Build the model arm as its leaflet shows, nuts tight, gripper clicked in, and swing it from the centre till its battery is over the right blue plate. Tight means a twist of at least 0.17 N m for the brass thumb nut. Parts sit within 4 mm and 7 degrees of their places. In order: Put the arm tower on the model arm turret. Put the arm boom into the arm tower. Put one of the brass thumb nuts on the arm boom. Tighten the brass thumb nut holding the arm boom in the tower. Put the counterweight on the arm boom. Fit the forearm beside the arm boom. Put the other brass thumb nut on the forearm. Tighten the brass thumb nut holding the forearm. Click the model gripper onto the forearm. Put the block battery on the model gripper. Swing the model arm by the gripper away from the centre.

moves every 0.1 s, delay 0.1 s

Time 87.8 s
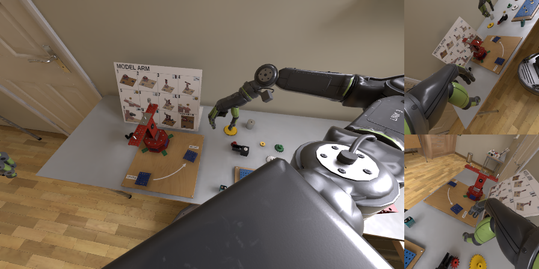C555 R522603335490595472401493510048t514515624i524579625m506578625r490540566l478540559e611546307 L382572273500600501442501418040t515481625i523426625m506425626r490460566l479461560e374546183 E470555

R560520501509500496500e518489460
R559520501510500496500
R559520502510499497500
R558521501509499497500
R554523501508500497500
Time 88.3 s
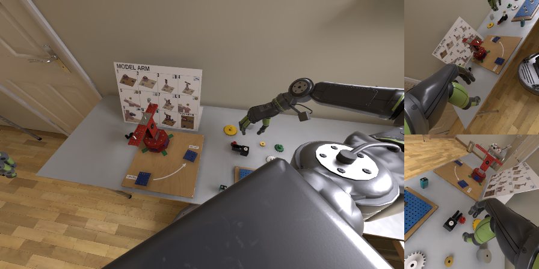C555 R555615336496599489400497509048t514515624i524579625m506578625r490540566l478540559e620540286 L382572273500600501442501418040t515481625i523426625m506425626r490460566l479461560e373546184 E470555

R541528501506500497500
R527531501504499498500
R513528501
R504521501501500499500
R500511500
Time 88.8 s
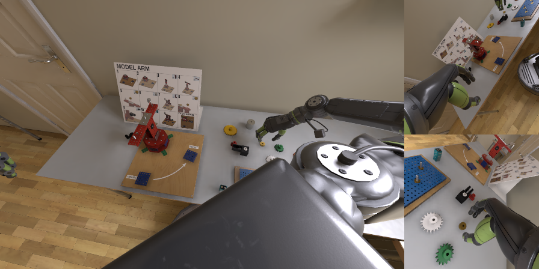C555 R575630337499600499400499508048t514515624i524579625m506578625r490540566l478540559e621540282 L382572273500600501442501418040t515481625i523426625m506425626r490460566l479461560e373546184 E470555

hold
hold
hold
hold
hold
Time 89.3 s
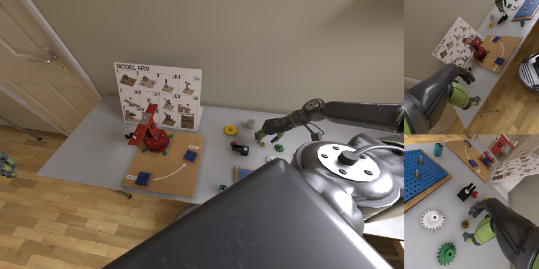C555 R575633337500600499400500508048t514515624i524579625m506578625r490540566l478540559e620541283 L382572273500600501442501418040t515481625i523426625m506425626r490460566l479461560e373546184 E470555

R499499501
R498500501
R498500500
hold
hold
R498507500t501502500i500498500m500498500
